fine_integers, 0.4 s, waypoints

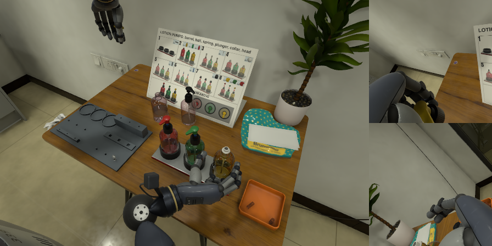R 460 -73 158, 99 11 -8, 11 -99 0, 72, tips 15 3 124, 24 90 126, 7 90 125, -10 41 66, -21 39 59. L 591 363 332, 0 0 -100, -56 -83 0, 21, tips 14 -28 124, 22 -65 126, 4 -63 125, -13 -59 122, -28 -60 109. Base. Camera 174 -165 604, 57 39 -72, 56 -83 -1
46003,-7346,15814,-22530,-1244,-20721,7208,1506,303,12429,2360,9001,12586,655,9019,12492,-1001,4055,6633,-2099,3945,5945,59061,36299,33204,30028,-9146,-36,2086,1421,-2834,12394,2172,-6502,12550,436,-6338,12523,-1292,-5870,12155,-2751,-5994,10902,0,0,0

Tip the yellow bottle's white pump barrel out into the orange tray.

46029,-7378,15846,-22534,-1245,-20718,6897,1506,-552,12429,1900,10032,12538,495,5714,10629,-1004,4066,6595,-2070,3942,5945,59062,36241,33203,30055,-9136,-8,569,1728,-5540,11437,1993,-4653,11870,481,-5436,12213,-1294,-5939,12157,-2747,-5991,10903,-13,-1,-3
